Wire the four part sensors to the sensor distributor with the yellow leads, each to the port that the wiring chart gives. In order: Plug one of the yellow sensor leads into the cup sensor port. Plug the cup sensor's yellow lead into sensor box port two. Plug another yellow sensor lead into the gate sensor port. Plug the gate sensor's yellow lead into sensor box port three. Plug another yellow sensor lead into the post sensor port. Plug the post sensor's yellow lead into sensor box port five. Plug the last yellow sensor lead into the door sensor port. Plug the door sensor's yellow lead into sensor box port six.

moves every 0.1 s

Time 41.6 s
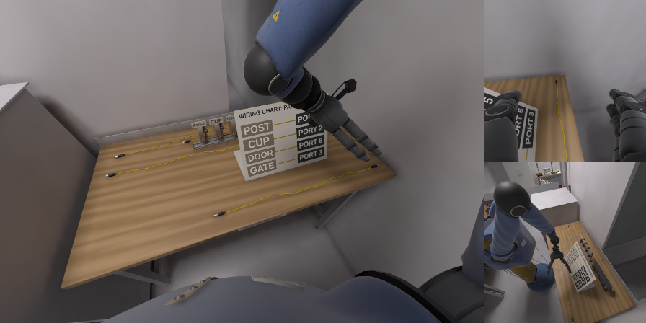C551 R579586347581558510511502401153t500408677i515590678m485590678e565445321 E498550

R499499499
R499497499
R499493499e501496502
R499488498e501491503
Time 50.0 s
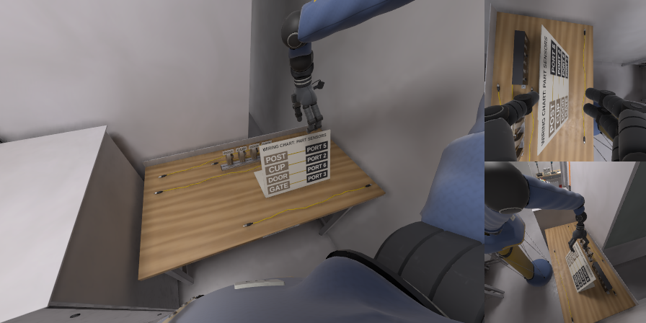C549 R568616405528596491525484405078t500443677i515542673m485542673e616483347 E485548

R512527532489503513500t500509500i500489487m500489487e510538518
R511529530488503512500t500512493i500497493m500497493e498537523
R510530528487503510500t500512487i500497498m500497498e488538527
R507530525487503509500t500512484e478540532
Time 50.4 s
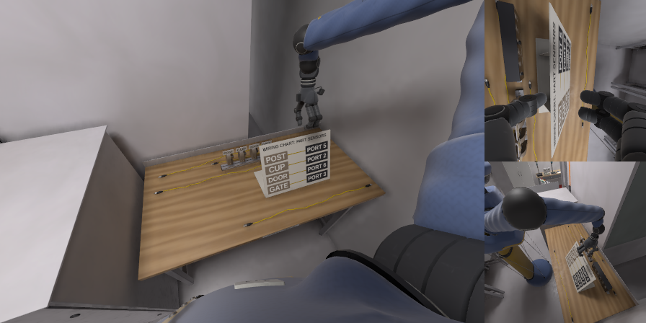C549 R573629419509595471525469408053t500458670i515533660m485533660e615499357 E485548

R505530520486503507500t500510491i500499500m500499500e468543535
R501526513487501504500t500503502i500496499m500496499e462543535
R498521507489501502500t500496504i500499500m500499500e462539530
R497511501494500501500t500500496e474526519
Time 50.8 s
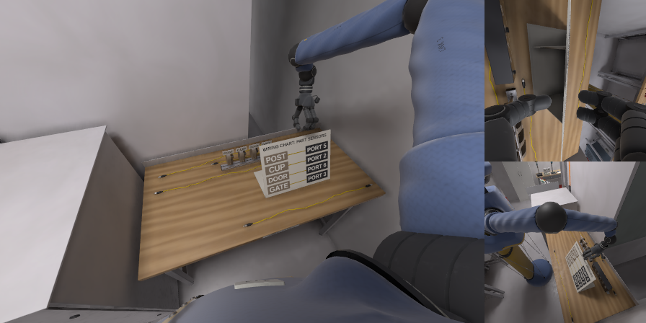C550 R574641425501588452526453415043t500464665i515530660m485530660e601515369 E485548

R499503498t500503494
Rt500504495
Rt500503499i500497499m500497499
Ri500501500m500501500
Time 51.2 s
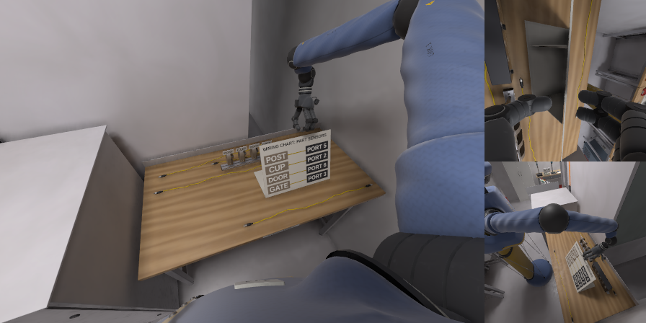C549 R574642425501587451526452416040t500467658i515529660m485529660e600516371 E485548

Rt500501500
R497499499
R497498497
R498497497
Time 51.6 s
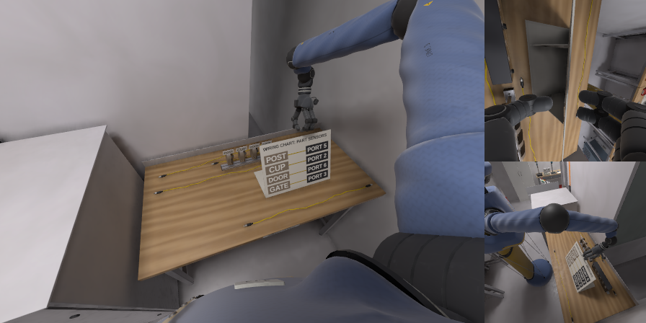C549 R573642425501587450526452416040t500468658i515531660m485531660e600516370 E485548

hold
R499498498
hold
R499502496
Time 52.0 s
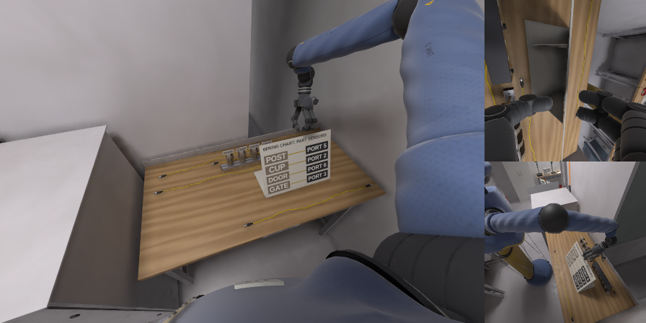C549 R573642425501587451526452416040t500468658i515531660m485531660e600516371 E485548

R500511490
R502520484t500505500i500495500m500495500
R502527481
R501527481500500500500i500495500m500495500
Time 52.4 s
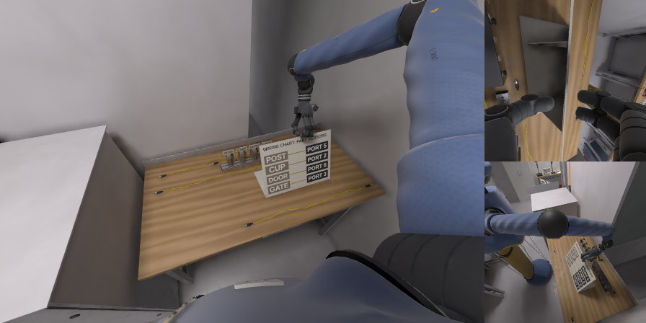C549 R574650420501587450526452416033t500472658i515527660m485527660e606521370 E485548

R500523483t500503500i500495500m500495500
R499514488500500500500i500495500m500495500
R499505494t500502500i500497500m500497500
R499500497t500499500i500499500m500499500
